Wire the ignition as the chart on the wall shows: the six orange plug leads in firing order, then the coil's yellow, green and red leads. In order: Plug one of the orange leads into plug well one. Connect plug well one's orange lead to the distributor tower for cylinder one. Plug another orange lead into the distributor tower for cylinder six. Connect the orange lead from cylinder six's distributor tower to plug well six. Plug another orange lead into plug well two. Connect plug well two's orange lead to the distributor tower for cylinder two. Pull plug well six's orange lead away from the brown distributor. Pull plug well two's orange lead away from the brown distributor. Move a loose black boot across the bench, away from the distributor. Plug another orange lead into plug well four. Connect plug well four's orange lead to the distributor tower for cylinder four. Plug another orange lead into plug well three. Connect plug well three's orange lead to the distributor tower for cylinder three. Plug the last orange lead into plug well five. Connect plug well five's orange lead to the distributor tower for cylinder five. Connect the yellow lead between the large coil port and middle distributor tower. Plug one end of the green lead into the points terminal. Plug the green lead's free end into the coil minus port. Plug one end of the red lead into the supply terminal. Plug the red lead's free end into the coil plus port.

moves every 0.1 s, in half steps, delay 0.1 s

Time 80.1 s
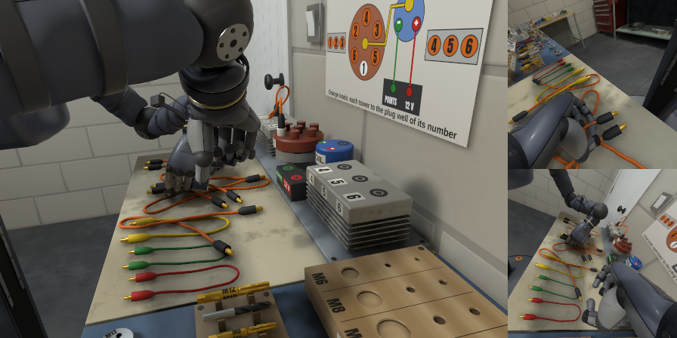C522 R477545350483598502514500599011t517528606i517566608m506543574r490540566l479539559e423504277 L445581419467594510506491599000t518463605i519448607m507457566r490460559l479460553e416558494

L501498496500496500500i505520485m500500497l500499498
L503496488500492500500m500499498
L505496477500486500500r499499499l500499499
L507498469500482500500i505520485m500499499l500499499
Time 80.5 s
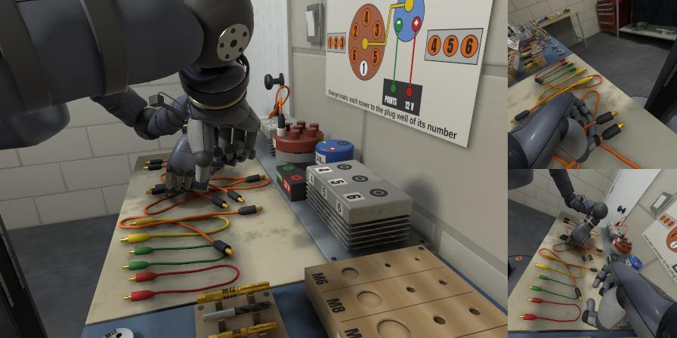C522 R477545350483598502514500599011t517528606i517566608m506543574r490540566l479539559e423504277 L445580417466594508500491600000t518463605i519447607m507456563r490459557l478459551e416558493

L503500476500486500500r500499499
Lr500498499
hold
hold
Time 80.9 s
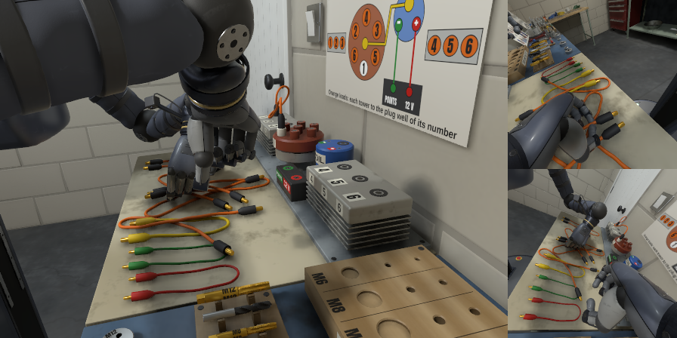C522 R477545350483598502514500599011t517528606i517566608m506543574r490540566l479539559e423504277 L446580413465594506494491599000t518463605i519447607m507455563r490457556l478458551e416559491

hold
Lt503479486
Lt502484491i503514490m500500502r500501502l500501501
Lt500497498i500500497m500500504r500502506l501501503
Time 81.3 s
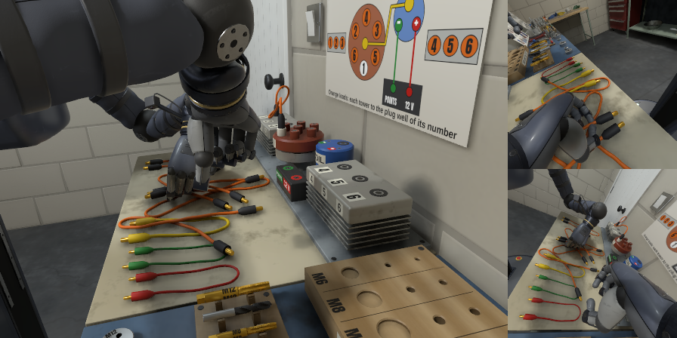C522 R477545350483598503514500599011t517528606i517566608m506543574r490540566l479539559e423504277 L446580413465594506494491599000t518463605i519447607m507455563r490457556l478459551e415559491

Lt499508502i498489500m499501509r500502505l501503506
Lt499511503i498487501m499501506r500502507l500501505
Lt499512503i498488501m500500503r500501505l500501503
Lt499508500i499495500m500500502r500500504l500500502
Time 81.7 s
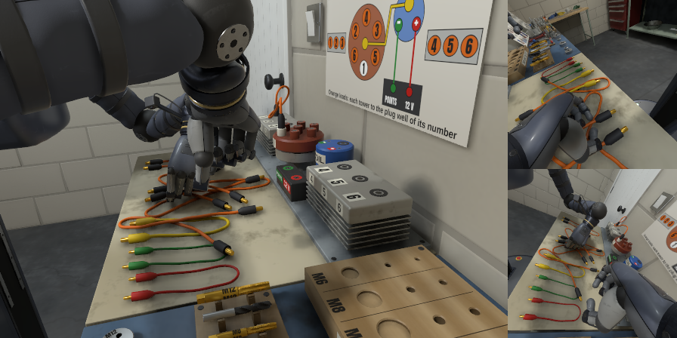C522 R477545350483598503514500599011t517528606i517566608m506543574r490540566l479539559e423504277 L446580413465594506494491599012t517472608i517434608m506456571r490460564l478461557e415559491

Li500499500m500500504
Lt500502499i500501500r500500501l501500502
L502488500t500500499
L506470499t500499500
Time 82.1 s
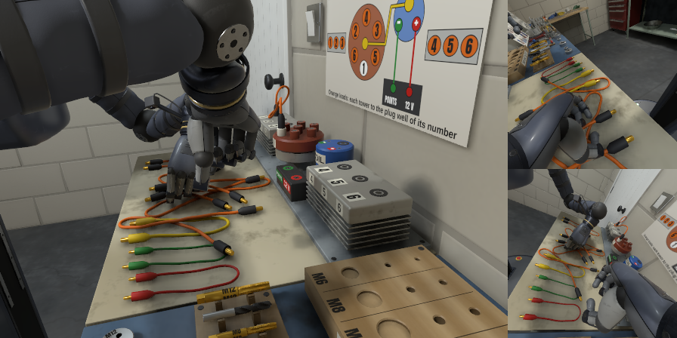C522 R477545350483598502514500599011t517528606i517566608m506543574r490540566l479539559e423504277 L446580414465594506494491599016t517476606i517433607m506457574r490460566l479461559e416559491

L509452498t500498500
L511442498t500497500
L506458499
hold
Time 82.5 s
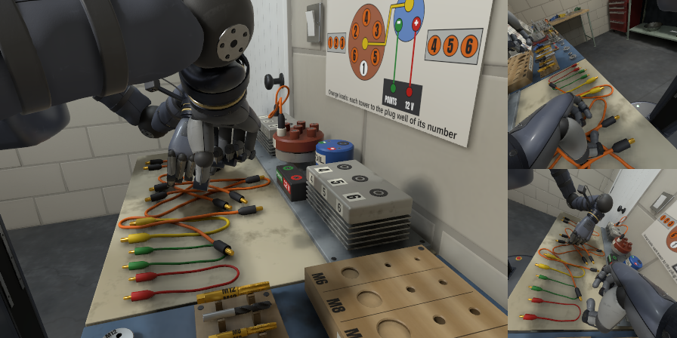C522 R477545350483598502514500599011t517528606i517566608m506543574r490540566l479539559e423504277 L448570413466594506494491599014t517473606i517433607m506456574r490460566l479461559e420556490

hold
L500500500
L500502502
L489506514496500501500
L473512529492498500500e457520528
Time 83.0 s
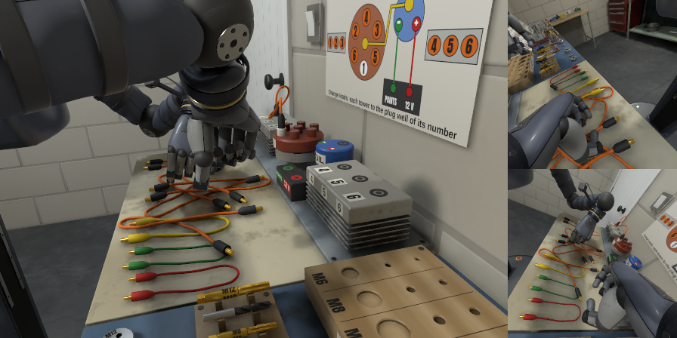C522 R477545350483598503514500599011t517528606i517566608m506543574r490540566l479539559e423504277 L448570413465594506494492599013t517472606i517433607m506456574r490460566l479461559e420556491

L465516538490498500500
L465518538490500500500
L468516536490500500500
L470516535490500500500
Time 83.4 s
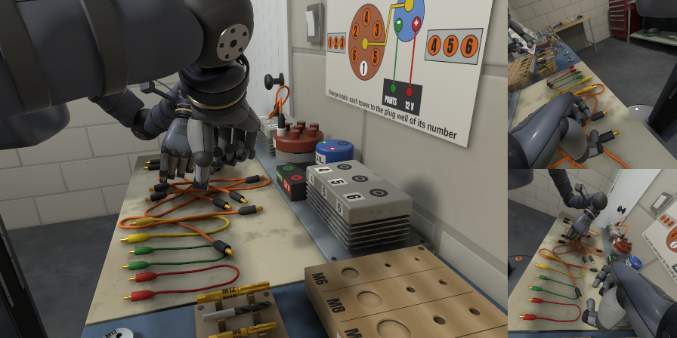C522 R477545350483598503514500599011t517528606i517566608m506543574r490540566l479539559e423504277 L441573421466594498493499600013t517472606i517433607m506456574r490460566l479461559e408560500

L481510523492500500500
L492504509
hold
hold
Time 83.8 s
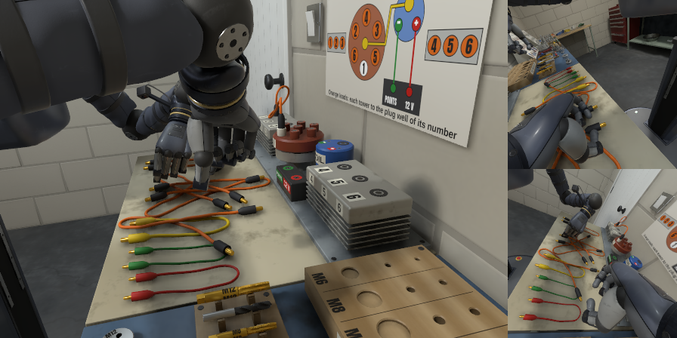C522 R477545350483598502514500599011t517528606i517566608m506543574r490540566l479539559e423504277 L437575425466594494493504600013t517472606i517433607m506456574r490460566l479461559e403561503

L501516496500500498500
L501530496501498496500
L502532498
L504524501
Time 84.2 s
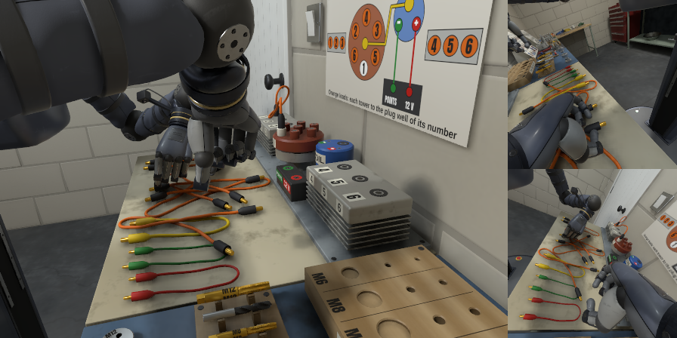C522 R477545350483598503514500599011t517528606i517566608m506543574r490540566l479539559e423505277 L437578424467594494493504600013t517472606i517433607m506456574r490460566l479461559e402561503

L502514500
hold
hold
hold
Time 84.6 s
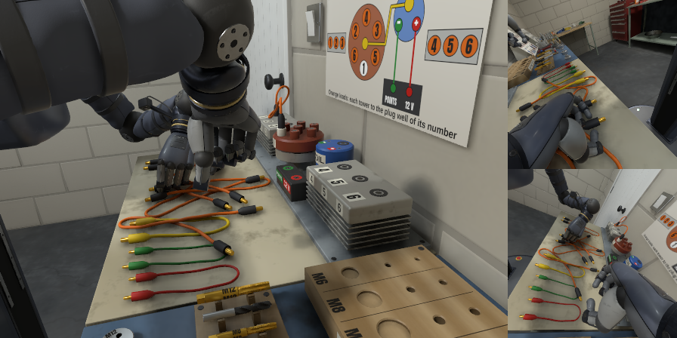C522 R477545350483598502514500599011t517528606i517566608m506543574r490540566l479539559e423504277 L438581424467594494492504600013t517472606i517433607m506457574r490460566l479461559e401562503

Lt500497500i500504500
hold
Lt500497500i501505500
Lt500497500i501505500
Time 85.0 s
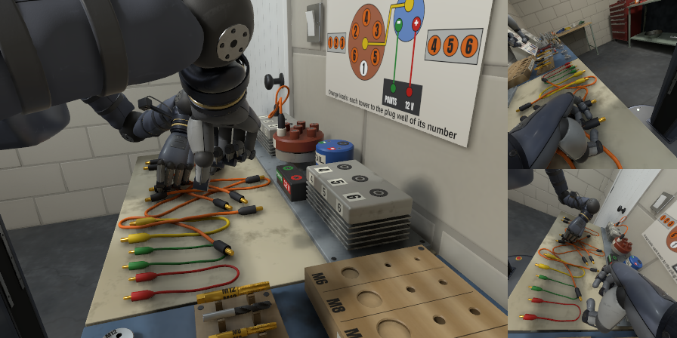C522 R477545350483598502514500599011t517528606i517566608m506543574r490540566l479539559e423505277 L438581424467594494492503600009t518471606i518436608m506457574r490460566l479461559e401562503

Lt500497500i501505500
Lt500497500i500499500
Lt499497500
Lt500493496i501508496m500500499r500500498l500500499
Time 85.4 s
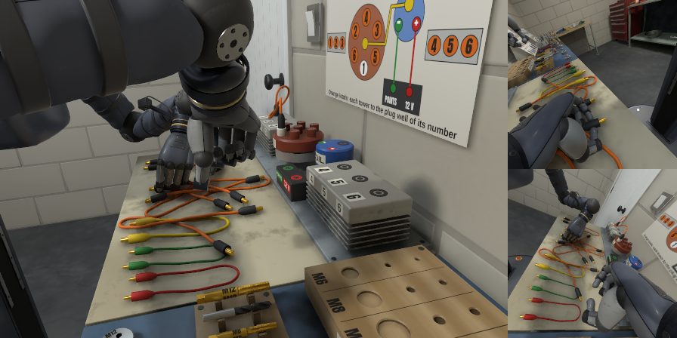C522 R477545350483598502514500599011t517528606i517566608m506543574r490540566l479539559e423505277 L438581424467594494492503600005t518468607i518439608m506456574r490460566l479461559e401562503

Lt501485492i503518491m500500497r500500497l500500498
Lt503479487i505522486m500500497r500500497l500500497
Li505521486m500500497r500500497
Lt503478487i505521486m500500497r500500497l501499497
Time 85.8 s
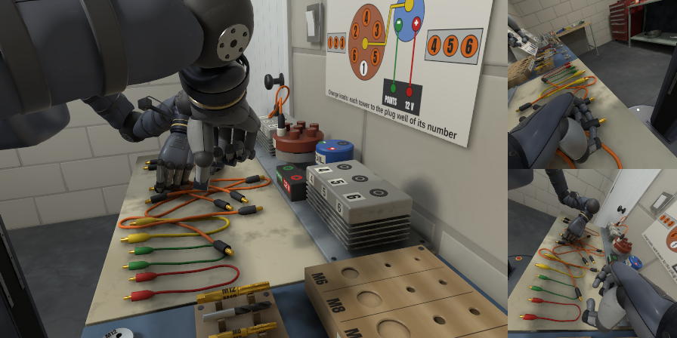C522 R477545350483598503514500599011t517528606i517566608m506543574r490540566l479539559e423505277 L438581424467594494492503600002t518466606i518441607m506456571r490460563l479461557e400562503

Li505522485m500500497r500500497
Lt503478486m500500497r500500497l501499498
Lm500500497r500500497l500500498
L500500500
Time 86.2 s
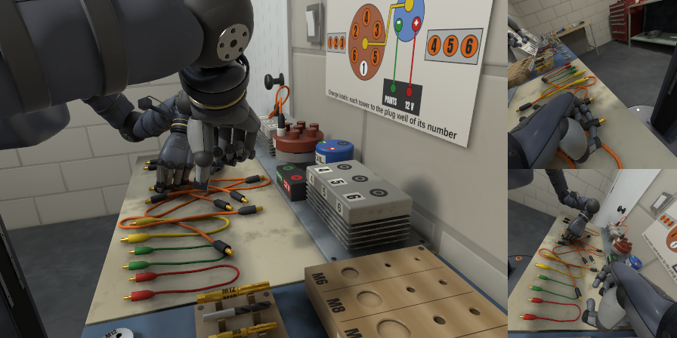C522 R477545350483598502514500599011t517528606i517566608m506543574r490540566l479539559e423504277 L438581424467594494492504600002t518466606i518441608m506456567r490460560l479460554e401562503

L500496500i505523484m500500497r500499498l500499498
L500490500500500498500
L504482501501496496500
L508478502501490494500t503477485m500499498r499499499l500499499
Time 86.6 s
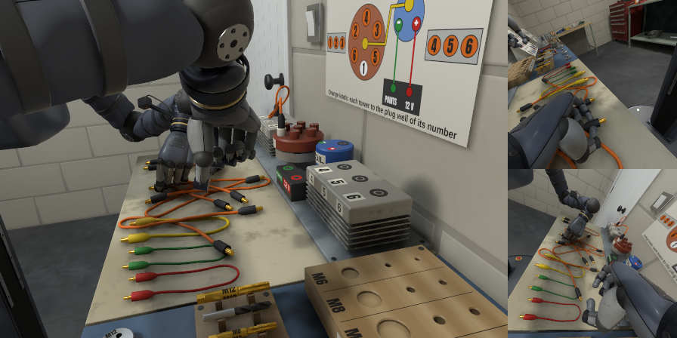C522 R477545350483598502514500599011t517528606i517566608m506543574r490540566l479539559e423505277 L438580424468595494492503600002t518466607i518442608m506456564r491459557l479459552e401561503

L513474505502482488500
L519470508505474485500
L524466511508468479500t503477484r500499499
L529462510512464474500
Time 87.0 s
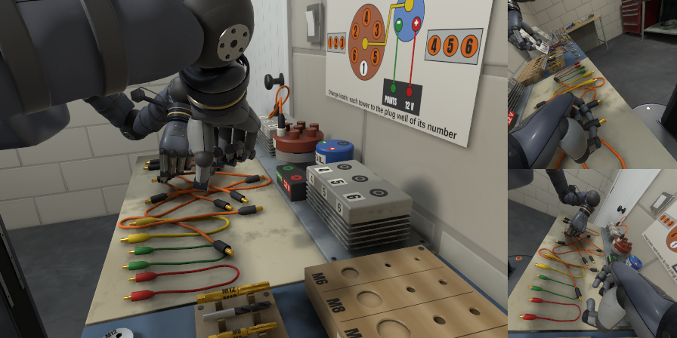C522 R477545350483598502514500599011t517528606i517566608m506543574r490540566l479539559e423505277 L442574425478597493477502597002t518466607i518442609m506455563r490458557l478458551e400560506

L531456509515464468500
L534452505517466467500e522496490
L536448504520468465500e537496479
L540446502522470464500
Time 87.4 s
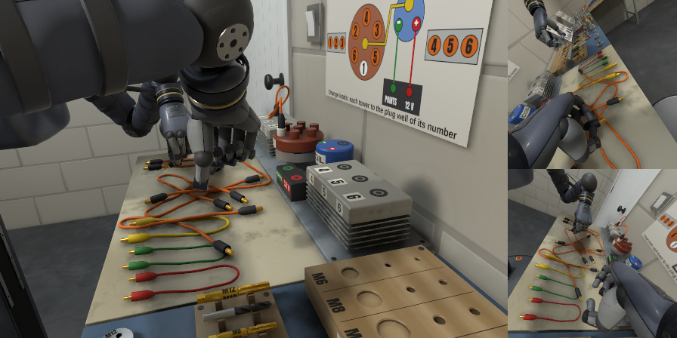C522 R477545350483598502514500599011t517528606i517566608m506543574r490540566l479539559e423505277 L450564427502600502452500588002t518466607i518441609m506455562r490458556l478458551e405559504

L548444504524472462500
L554442505526476463500
L550442506528480465500
L544442505530486465500
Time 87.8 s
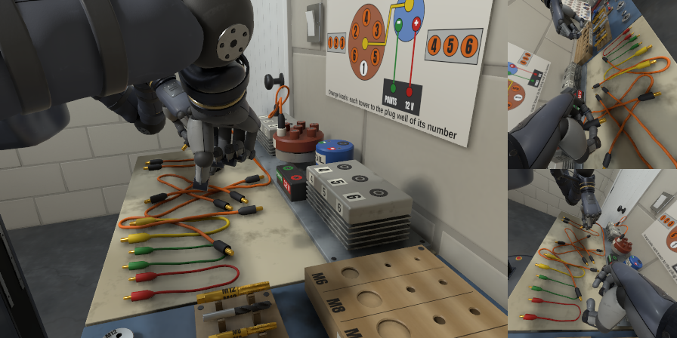C522 R477545350483598502514500599011t517528606i517566608m506543574r490540566l479539559e423505277 L461552429527594523435500576002t518466607i518441609m506455562r490458556l478458551e420553497

L552444507532492466500
L563444509532494466500
L571444511532496466500
L573446513531498468500
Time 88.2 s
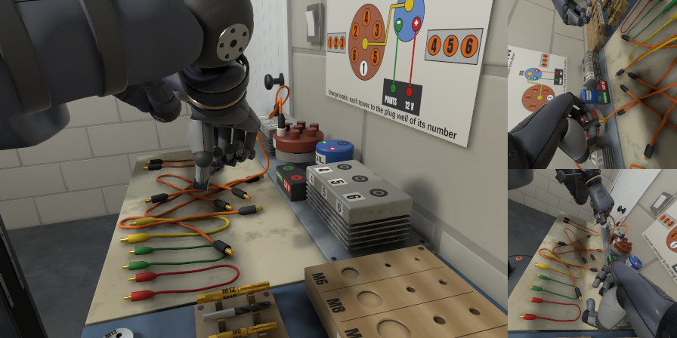C522 R477545350483598502514500599011t517528606i517566608m506543574r490540566l479539559e423505277 L474539432547576545430500572002t518466607i518441609m506455562r490458556l478458551e432542494

L573450520531498470500
L575458524526500473500
L577470533519500479500
L581482542513500486500
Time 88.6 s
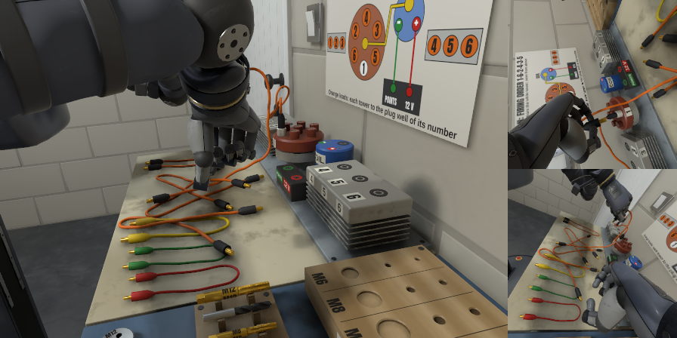C522 R477545350483598503514500599011t517528606i517566608m506543574r490540566l479539559e423505277 L489529436559556559430500571002t518466607i519441609m506455562r490458556l478458551e437534496

L582492548508500491500
L577500549505500495500
L568510543503500497500e490488529
L556520536501502496500
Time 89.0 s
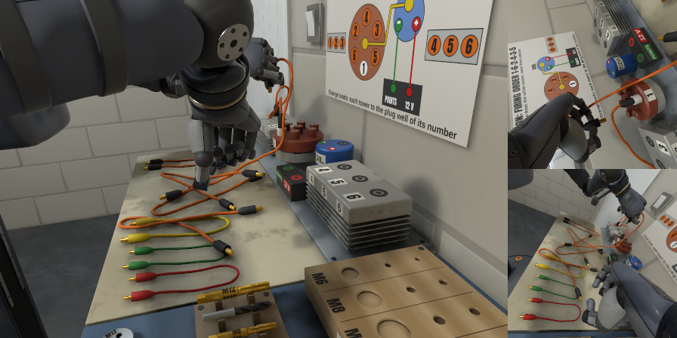C522 R477545350483598502514500599011t517528606i517566608m506543574r490540566l479539559e423505277 L509526447562547563429499570002t518466607i519441609m506455562r490458556l478458551e435529503

L535532526
L516544514500500498500
L499548504
L490548498
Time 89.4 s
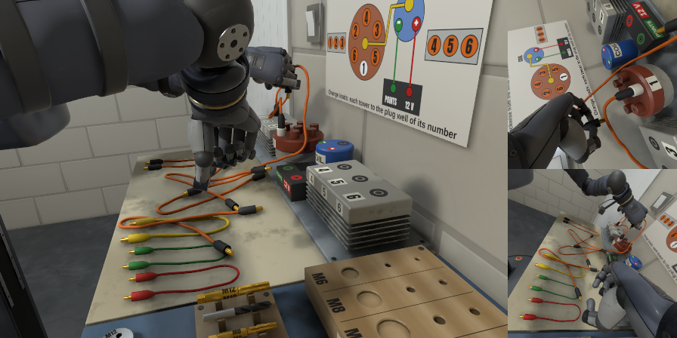C522 R477545350483598502514500599011t517528606i517566608m506543574r490540566l479539559e423505277 L515534452563546563429499570002t518466607i519441609m506455562r490458556l478458551e432532506

L484544497
L484540497
L490526498
hold
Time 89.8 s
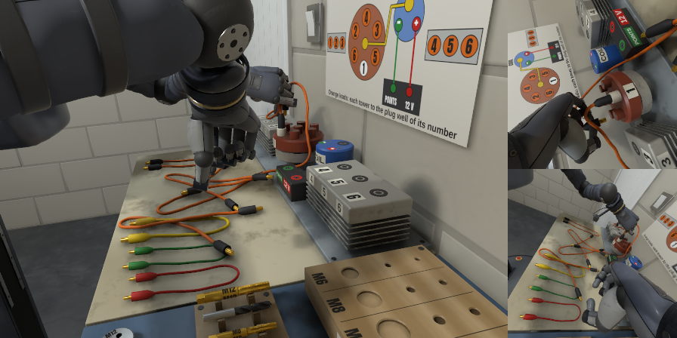C522 R477545350483598502514500599011t517528606i517566608m506543574r490540566l479539559e423505277 L512543451563545563429500571002t518466607i519441609m506455562r490458556l478458551e429537506

hold
hold
hold
hold
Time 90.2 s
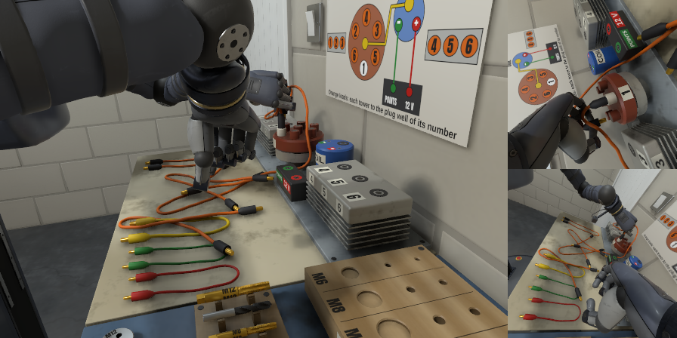C522 R477545350483598503514500599011t517528606i517566608m506543574r490540566l479539559e423505277 L512543451563545563429499571002t518465607i519441609m506455562r490458556l478458551e429537506

hold
hold
L502508500
L504514501
L502512500
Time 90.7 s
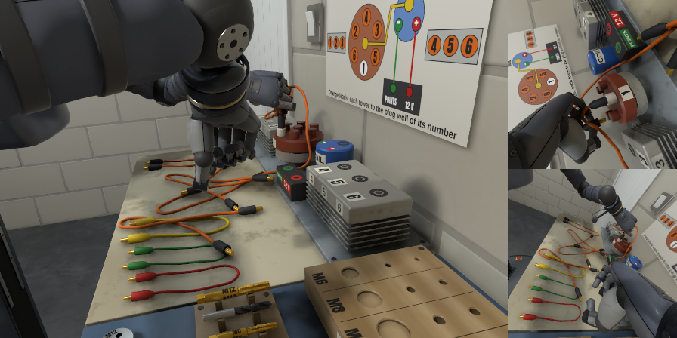C522 R477545350483598503514500599011t517528606i517566608m506543574r490540566l479539559e423505277 L513544451563545563429500570002t518465607i519441609m506455562r490458556l478458551e429537506

L500510498
L500510498
L500512498
L498512500
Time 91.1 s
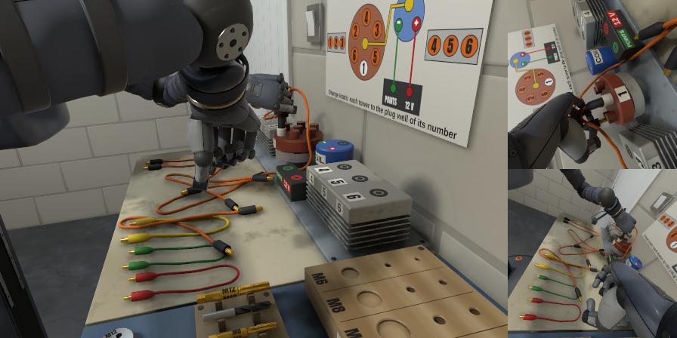C522 R477545350483598502514500599011t517528606i517566608m506543574r490540566l479539559e423505277 L513545451563546563429500571002t518465607i519441609m506455562r490458556l478458551e428538506

L496510499
L494510499
L494510499
L496510499
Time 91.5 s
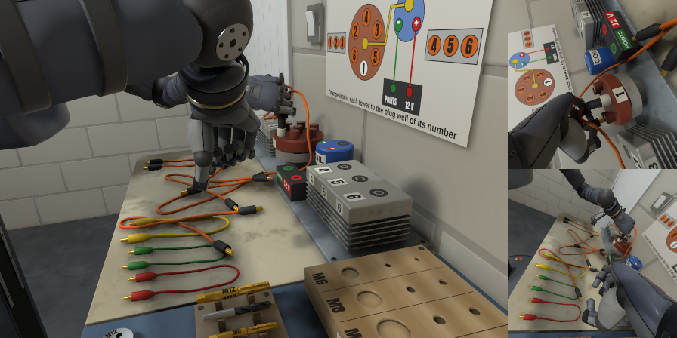C522 R477545350483598502514500599011t517528606i517566608m506543574r490540566l479539559e423505277 L512546451563546563429500571002t518465607i518441609m506455562r490458556l478458551e428538506

L498512500500500502500
L498512500494500507500
L498512500489500512500
L498512500488500516500
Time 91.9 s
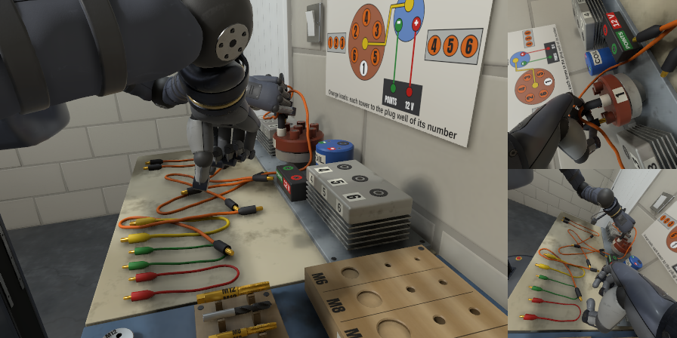C522 R477545350483598502514500599011t517528606i517566608m506543574r490540566l479539559e423504277 L512546451562548562429501571002t517465607i518441609m506455562r490458556l478458551e427538506

L498512500488500516500
L496512499492500510500
Lt504477484i505524482r500499500
hold
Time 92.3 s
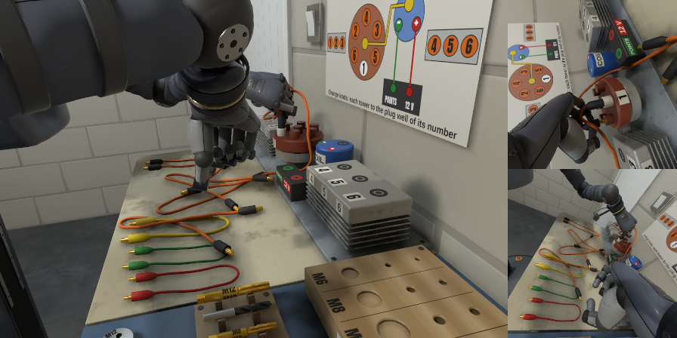C522 R477545350483598502514500599011t517528606i517566608m506543574r490540566l479539559e423505277 L513547451558558557429501570002t516465607i518441609m506455562r490458556l478458551e428537507

hold
L496504499
L496498499
L496490499
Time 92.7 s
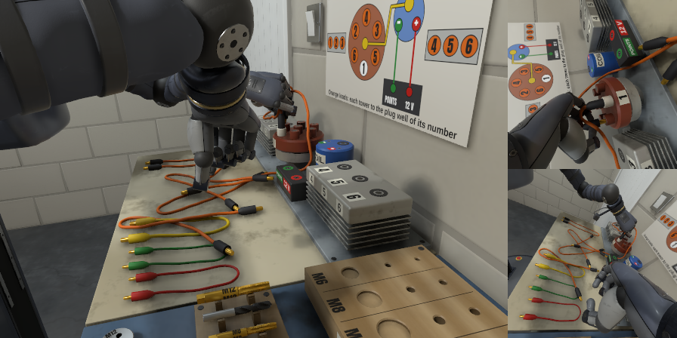C522 R477545350483598502514500599011t517528606i517566608m506543574r490540566l479539559e423505277 L513547451557559557429501570002t516465607i518441609m506455562r490457556l478458551e428537507

L498486500
L500490500
hold
hold
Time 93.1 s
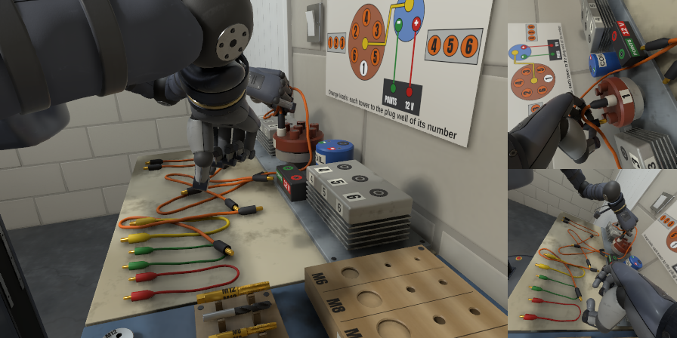C522 R477545350483598502514500599011t517528606i517566608m506543574r490540566l479539559e423505277 L512545451557559557429500571002t517465607i519441609m506455562r490457556l478458551e429536506

L502500500505500495500
L504500501508500491500
L504500501e502494502
hold
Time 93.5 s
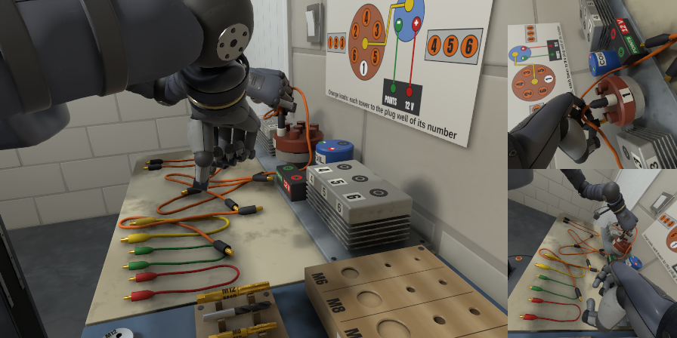C522 R477545350483598502514500599011t517528606i517566608m506543574r490540566l479539559e423504277 L513545451559555559429500571002t517465607i519441609m506455562r490457556l478458551e429536507

hold
L500502500
hold
hold
L500504500
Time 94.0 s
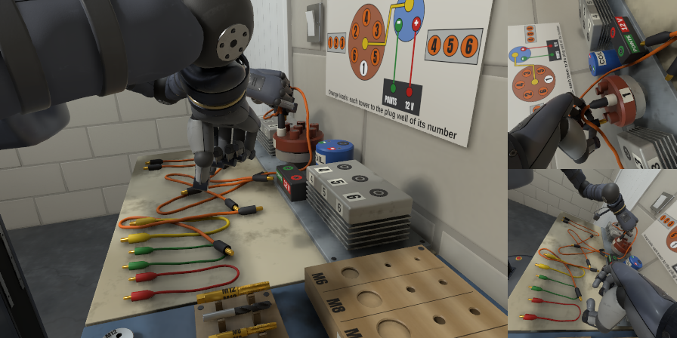C522 R477545350483598503514500599011t517528606i517566608m506543574r490540566l479539559e423504277 L513545451559555559429500571002t517465607i519441609m506455562r490457556l478458551e429535507

L500508500
L500508500
L500508500
L500508500
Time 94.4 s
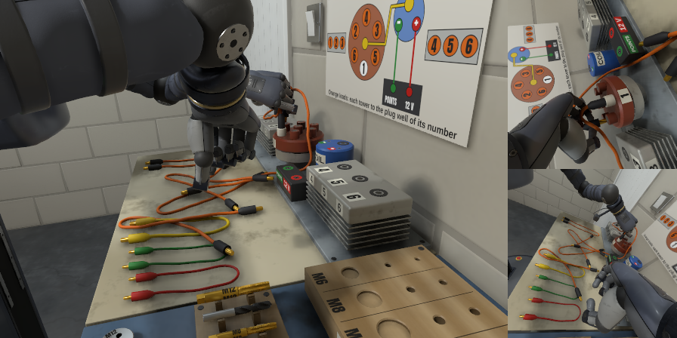C522 R477545350483598503514500599011t517528606i517566608m506543574r490540566l479539559e423504277 L513546451559555559429500571002t517465607i519441609m506455562r490457556l478458551e429536507

L498508500
L496508499
L496508499
L496508501
